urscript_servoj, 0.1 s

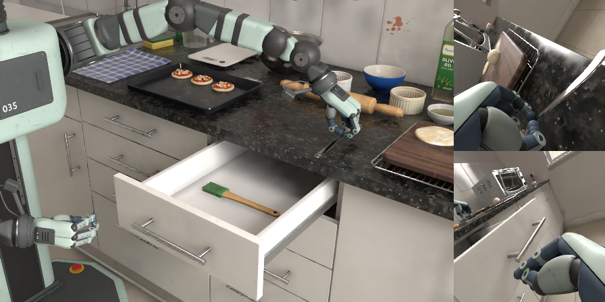R joints 77 55 42 125 -45 8 -44, 395 -47 780, 0 98 -21, 100 0 0, 0, tips 11 42 101, 17 37 103, 3 42 105, -10 42 102. L joints 118 19 -7 46 -3 -29 -21, 707 428 885, 4 17 -98, -100 -2 -5, 0, tips 15 -32 89, 16 -45 92, 5 -37 54, -8 -36 48. Torso joints 598. Camera 1155 -564 1391, -55 70 -46, 78 62 0
servoj([1.3420, 0.9631, 0.7252, 2.1866, -0.7880, 0.1464, -0.7619]) # right
rq_move(255) # right
set_thumb([0.011, 0.042, 0.101]) # right
set_index([0.017, 0.037, 0.103]) # right
set_middle([0.003, 0.042, 0.105]) # right
set_ring([-0.010, 0.042, 0.102]) # right
servoj([2.0530, 0.3399, -0.1249, 0.8062, -0.0586, -0.5076, -0.3578]) # left
rq_move(255) # left
set_thumb([0.015, -0.032, 0.089]) # left
set_index([0.016, -0.045, 0.092]) # left
set_middle([0.005, -0.037, 0.054]) # left
set_ring([-0.008, -0.036, 0.048]) # left
set_torso([0.598])

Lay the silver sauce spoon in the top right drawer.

set_thumb([0.018, 0.071, 0.081]) # right
set_index([0.016, 0.020, 0.093]) # right
set_middle([0.004, 0.031, 0.098]) # right
servoj([2.1037, 0.3257, -0.1359, 0.8797, -0.0490, -0.4838, -0.3577]) # left
set_thumb([0.015, -0.034, 0.088]) # left
set_index([0.017, -0.042, 0.090]) # left
set_middle([0.005, -0.038, 0.054]) # left
set_ring([-0.008, -0.035, 0.049]) # left
